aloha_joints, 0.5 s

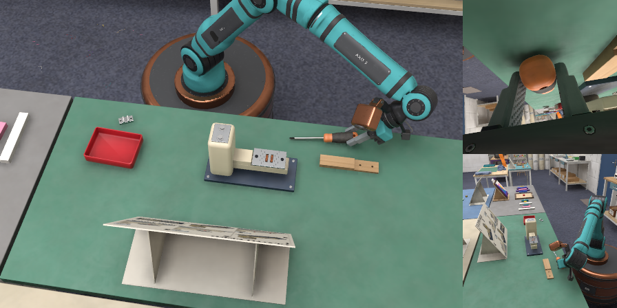R joints -55 29 76 -30 109 137, 579 557 23, 9 -71 -70, 99 12 0, 33. Camera 1518 351 1295, -54 -9 -83, -14 99 -2
[-0.961, 0.501, 1.324, -0.529, 1.907, 2.385, 0.30]

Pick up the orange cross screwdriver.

[-0.945, 0.466, 1.307, -0.472, 1.875, 2.372, 0.00]
